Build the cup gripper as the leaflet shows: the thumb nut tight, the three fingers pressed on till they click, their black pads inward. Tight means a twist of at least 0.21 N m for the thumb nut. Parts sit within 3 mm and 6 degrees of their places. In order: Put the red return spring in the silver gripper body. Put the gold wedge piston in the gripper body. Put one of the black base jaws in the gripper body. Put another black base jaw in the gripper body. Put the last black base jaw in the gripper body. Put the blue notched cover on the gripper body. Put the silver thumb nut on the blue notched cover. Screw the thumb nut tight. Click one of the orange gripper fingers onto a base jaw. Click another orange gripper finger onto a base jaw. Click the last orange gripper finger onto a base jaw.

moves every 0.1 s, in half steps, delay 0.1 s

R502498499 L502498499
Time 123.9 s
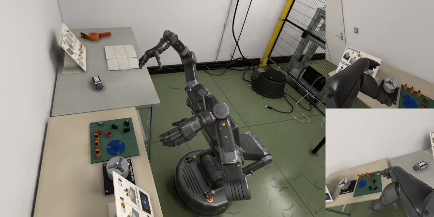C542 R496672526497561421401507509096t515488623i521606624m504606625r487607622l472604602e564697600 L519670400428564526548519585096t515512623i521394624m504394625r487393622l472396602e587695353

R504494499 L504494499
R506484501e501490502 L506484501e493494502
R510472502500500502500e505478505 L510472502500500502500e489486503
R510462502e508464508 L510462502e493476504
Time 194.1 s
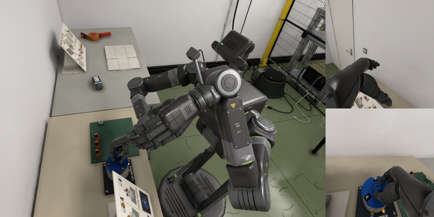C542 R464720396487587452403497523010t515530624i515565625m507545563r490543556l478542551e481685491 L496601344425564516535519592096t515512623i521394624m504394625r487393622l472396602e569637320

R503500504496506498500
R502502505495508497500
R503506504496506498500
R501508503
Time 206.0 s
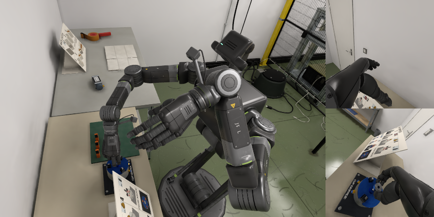C542 R463717395500600501514501401022t515528624i524566625m506565625r490543556l478542551e476667494 L496601344425564516535519592096t515512623i521394624m504394625r487393622l472396602e570637320

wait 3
R503498504497498501500
R503502504496498503500
R503506504
R501508503
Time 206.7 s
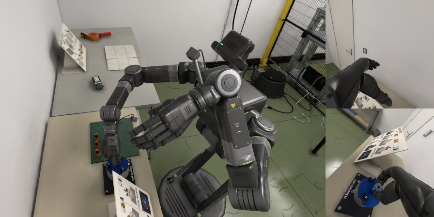C542 R463717395499600499515499401022t515528624i524566625m506565625r490543556l478542551e476668495 L496601344425564516535519592096t515512623i521394624m504394625r487393622l472396602e569637320

R501510503
R501512503
R502512501
R502510501
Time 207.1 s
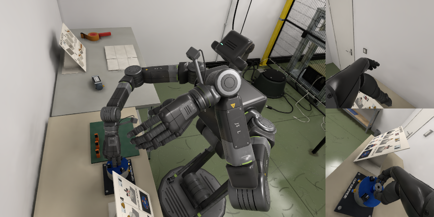C542 R463719396499600499515499401022t515528624i524566625m506565625r490543556l478542551e476669495 L496601344425564516535519592096t515512623i521394624m504394625r487393622l472396602e569637320

hold
hold
R501502503500532500500t500511497m500494498
R502502501500564500500i499496499
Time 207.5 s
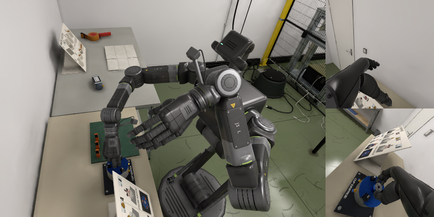C542 R463720395499600499515499401022t515529624i524565625m506565625r490543556l478542551e476670495 L496601344425564516535519592096t515512623i521394624m504394625r487393622l472396602e569637320

R504500502500584500500e500494513
R504502502500586500500
R502500501500590500500
R502500501500598500500
